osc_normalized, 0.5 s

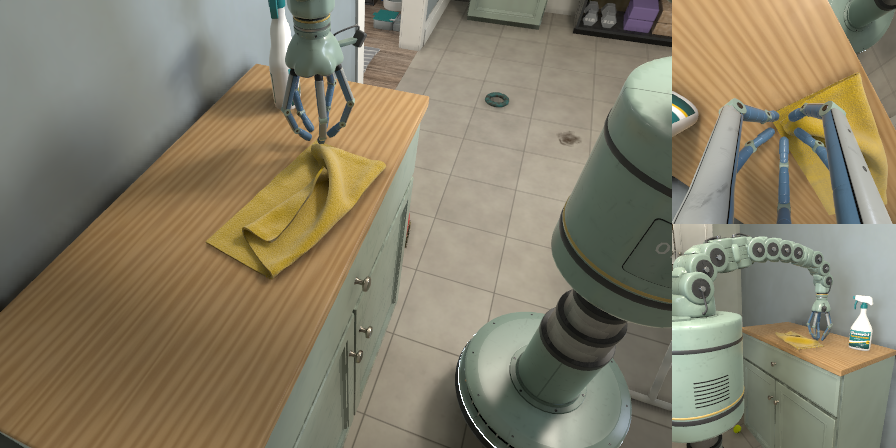R 44 -617 955, 0 0 -100, 100 -4 0, 32, tips 0 -22 191, 20 -7 191, 13 18 191, -13 18 191, -20 -7 191. Camera 703 -298 1484, -62 -27 -74, -38 93 -3

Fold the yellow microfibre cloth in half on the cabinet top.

[0.143, -0.008, 0.312, -0.027, -0.010, 0.013, 0.60, 0.000, 0.000, 0.000, 0.000, 0.000, 0.000, 0.000, 0.000, 0.000, 0.003, -0.007, -0.005, 0.000, 0.000, 0.000]
